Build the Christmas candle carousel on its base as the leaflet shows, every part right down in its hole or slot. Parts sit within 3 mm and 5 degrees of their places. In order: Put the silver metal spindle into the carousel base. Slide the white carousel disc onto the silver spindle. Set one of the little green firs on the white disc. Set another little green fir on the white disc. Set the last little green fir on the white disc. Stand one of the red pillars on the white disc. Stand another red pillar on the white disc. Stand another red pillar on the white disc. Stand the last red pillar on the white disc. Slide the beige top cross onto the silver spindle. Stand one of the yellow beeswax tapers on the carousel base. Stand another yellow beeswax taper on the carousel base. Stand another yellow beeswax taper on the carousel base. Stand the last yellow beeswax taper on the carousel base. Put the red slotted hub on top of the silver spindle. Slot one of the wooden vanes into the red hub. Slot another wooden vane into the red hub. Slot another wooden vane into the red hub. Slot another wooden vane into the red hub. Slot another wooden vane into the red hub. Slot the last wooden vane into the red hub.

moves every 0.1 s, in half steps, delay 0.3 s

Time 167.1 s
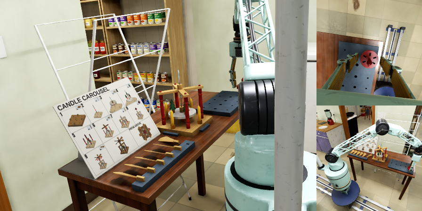C518 R605621683500600499582500443090e584486579

R500502500500500500460
R500502500500500500460
R500502500500500500490
R500502500500500500490
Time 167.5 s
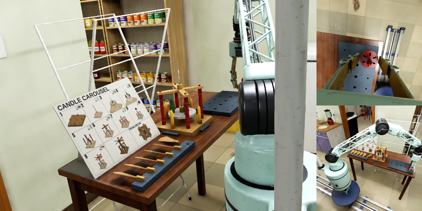C518 R605621683500600500582500443073e584485579

R500502500500500500490
hold
hold
hold
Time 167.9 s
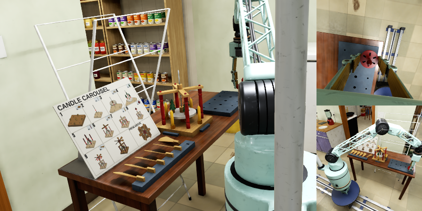C518 R605621683500600500582500443070e583485578

hold
R500484500
R498464500
R498442499
R495434495
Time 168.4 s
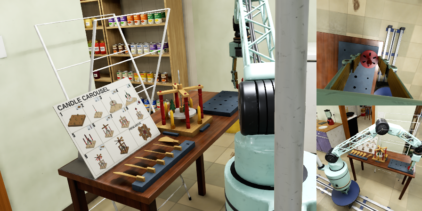C518 R605621683500600500582500443070e583485578

R482422484
R466416469
R451416458
R441422450
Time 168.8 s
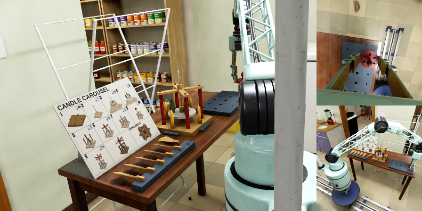C518 R604609682500600501582500443070e582477573

R433434444
R426440442
R424446440
R422448439
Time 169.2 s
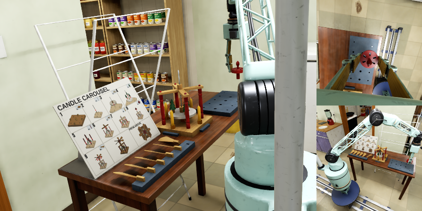C518 R593592673501600502582501443070e574460561

R423452436
R421452437
R421454437
R421454437
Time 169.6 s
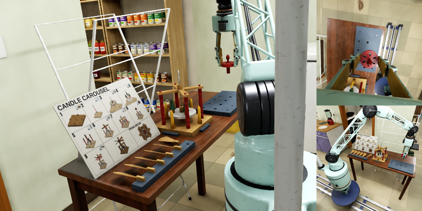C518 R576580660501600502582500443070e564446548

R421454437
R423454434494500501500
R423454434
R423454434
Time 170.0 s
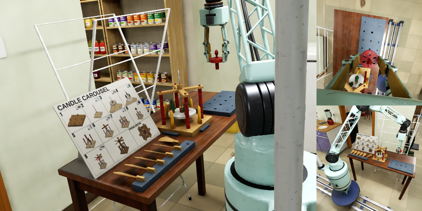C518 R560570646501600502582500442070e556436535

R423454434
R421456435
R421460435
R420464433
